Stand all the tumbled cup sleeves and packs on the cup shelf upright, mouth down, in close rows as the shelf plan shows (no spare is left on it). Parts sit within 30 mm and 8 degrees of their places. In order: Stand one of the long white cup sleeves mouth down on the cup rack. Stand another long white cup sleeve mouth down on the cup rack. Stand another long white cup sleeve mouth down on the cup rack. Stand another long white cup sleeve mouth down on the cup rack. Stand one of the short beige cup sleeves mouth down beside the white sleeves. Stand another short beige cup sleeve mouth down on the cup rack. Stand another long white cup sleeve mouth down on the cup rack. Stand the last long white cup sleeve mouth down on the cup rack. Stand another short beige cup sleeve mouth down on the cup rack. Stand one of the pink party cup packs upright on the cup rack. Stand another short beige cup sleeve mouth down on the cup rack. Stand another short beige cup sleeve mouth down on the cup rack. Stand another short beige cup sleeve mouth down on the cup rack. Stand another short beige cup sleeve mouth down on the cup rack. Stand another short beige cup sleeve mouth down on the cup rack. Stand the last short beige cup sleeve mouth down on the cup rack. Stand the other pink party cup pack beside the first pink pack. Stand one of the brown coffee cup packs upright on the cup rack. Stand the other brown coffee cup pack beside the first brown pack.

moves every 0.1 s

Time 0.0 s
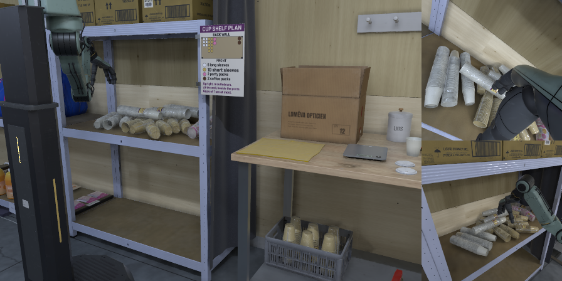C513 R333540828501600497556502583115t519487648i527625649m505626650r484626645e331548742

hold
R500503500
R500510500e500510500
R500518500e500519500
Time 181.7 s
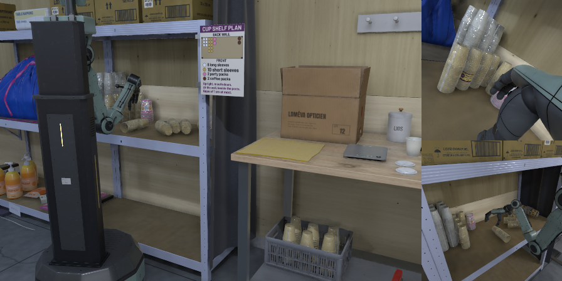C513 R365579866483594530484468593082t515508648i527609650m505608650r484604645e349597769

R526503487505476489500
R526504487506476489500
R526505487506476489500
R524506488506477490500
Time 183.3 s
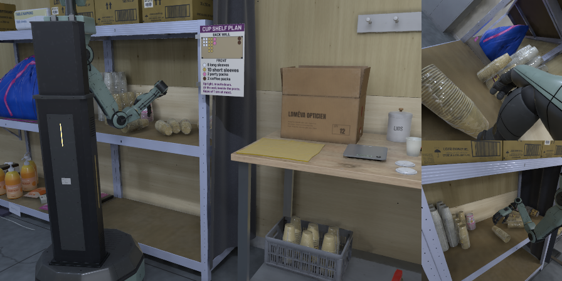C513 R386592855488591540417469546082t516508648i527609650m505608650r484604645e366591774

R491528506500501500500
R491529507
R493527507
R494522506
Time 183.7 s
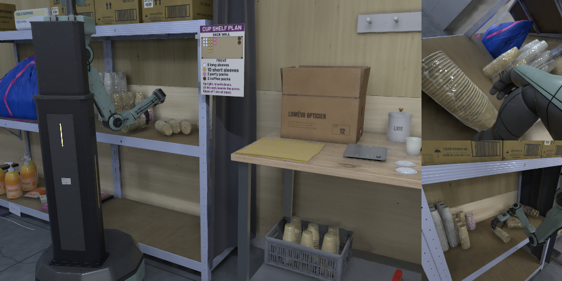C513 R382605858488591540417468547083t519505648i527607650m505607650r484607645e361593772

R496517505
R497513504
R498507502
R500502500
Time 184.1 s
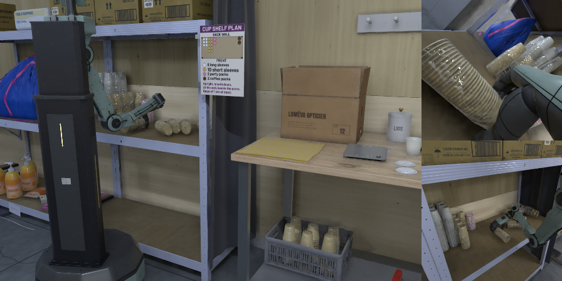C513 R381611860488591540417469547083t519505648i527607650m505607650r484607645e359594771

hold
hold
Rt500503500i500499500m500498500r500498500
Rt500506500i500496500m500495500r500495500
Rr500495500
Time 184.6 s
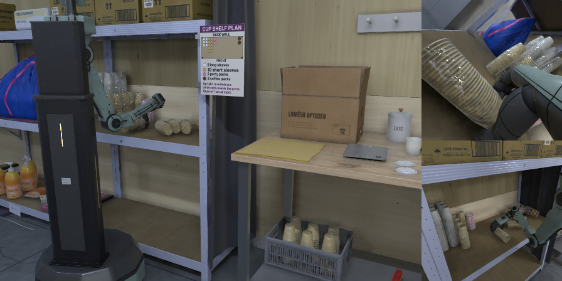C513 R381611860488591540417469547077t519509648i527605650m505604650r484604645e359594771

Rt500505500i500496500m500495500r500495500
Rt500505500i500496500m500495500r500495500
Ri500496500m500495500r500495500
Rt500504500i500496500m500495500r500495500
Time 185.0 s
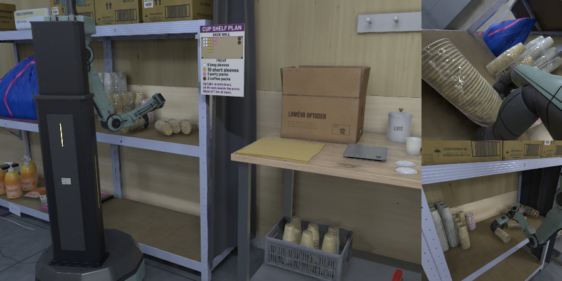C513 R381611860488591540417469547066t519514648i527600650m505598650r484598645e359594771

Rt500504500i500495500m500495500r500495500
Rt500504500i500495500m500495500r500495500
Rt500504500i500495500m500495500r500495500
Rt501500500i500499500m500499500r500496500
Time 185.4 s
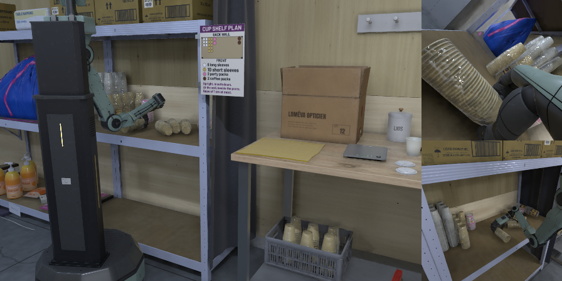C513 R381611860488591540417469547060t519516649i527596650m505594650r484592645e359594771

Rt501515498i500492499m500497499
Rt502531495i500484498m500493498
Rt503542490i500478496m500489497
Rt503539490i499478496
R500498500t503540489i499474495m501485497r500494499
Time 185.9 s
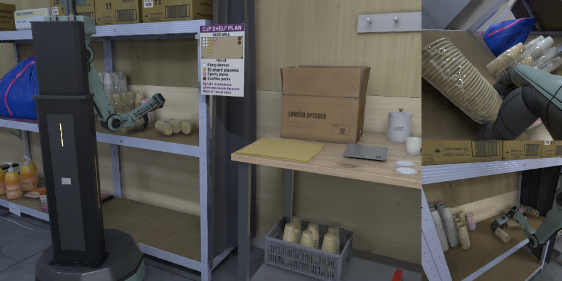C513 R381611860488591540417469547056t519520648i527596650m505594650r484591645e359594771

R500490499
R501481498
R499474498501501498500r500495499
R495470499501502496500
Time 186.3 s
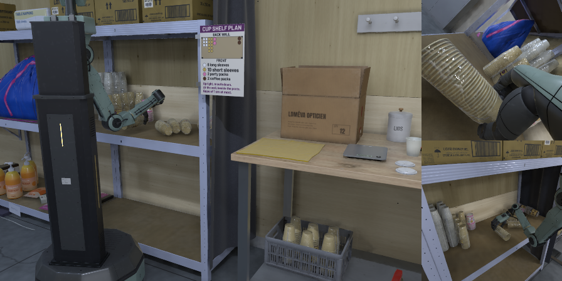C513 R381603859490591541417469547055t520519649i527595650m505593650r484589645e360594772

R486473502502505492500
R478477506503507488500
R476482507503507488500
R479487506503506490500
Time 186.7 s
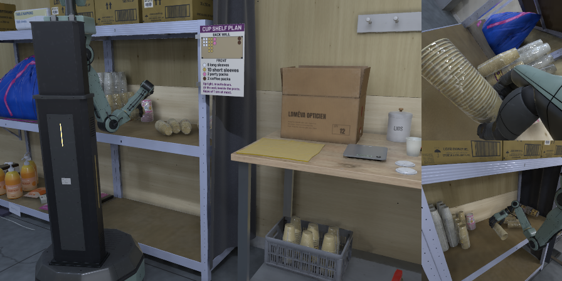C513 R373593861508589544418481554055t520519649i527595650m505592650r483589645e354596771

R488493503503503494500
hold
hold
hold
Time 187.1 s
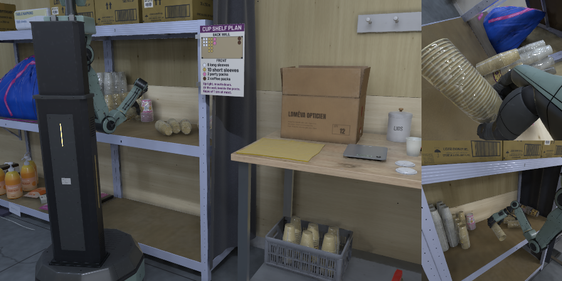C513 R371592862514587546419484556055t520519649i527595650m505592650r483589645e351597769

hold
R486493504500502496500t501541488i500475495
R472486508500505492500
R465484510501507488500
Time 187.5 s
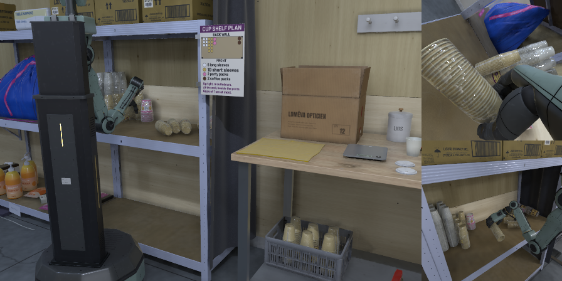C513 R365589864521586546420489559055t520519649i527595650m505592650r483589645e348597770

R465485510502508486500
R468486508503508486500
R470488507504508486500
R471489507506508487500
